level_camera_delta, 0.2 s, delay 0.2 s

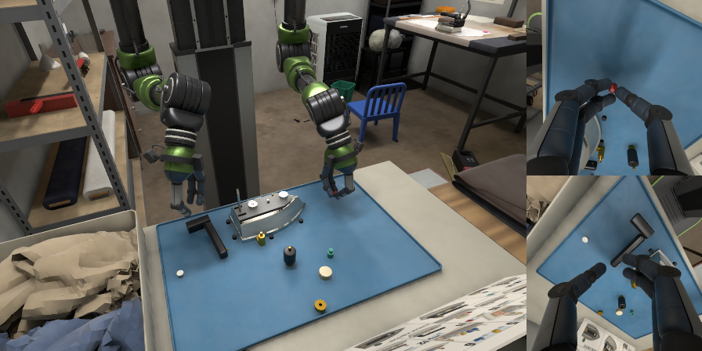R -180 461 530, -1 100 0, 25 0 97, 22, tips 0 -20 146, 12 19 147, -12 19 147. L 172 553 668, -2 100 4, 58 4 -81, 1, tips 0 10 145, 12 -12 147, -12 -4 145. Base. Camera 1419, -2 59 81, 100 4 0

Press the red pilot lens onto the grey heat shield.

R500500500t500500500i500500500m500499500 L404463497502513500499t500493497i500509496m500503499 B500500500
